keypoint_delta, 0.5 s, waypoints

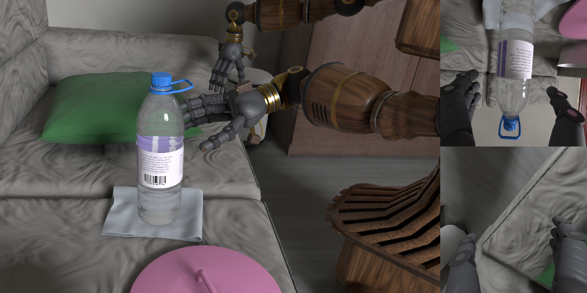R 69 414 1280, 0 100 0, -62 0 -79, 126, tips 0 -75 145, 23 74 147, 0 74 147, -23 74 147. L -21 317 672, -87 34 -35, 37 0 -93, 119, tips 0 69 145, 23 -68 147, 0 -67 147, -23 -68 147. Camera 514, 4 46 89, 100 -9 0

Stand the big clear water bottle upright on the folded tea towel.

R500500500 L548480519498501503502501495t500501500i500500500m500500500r500500500
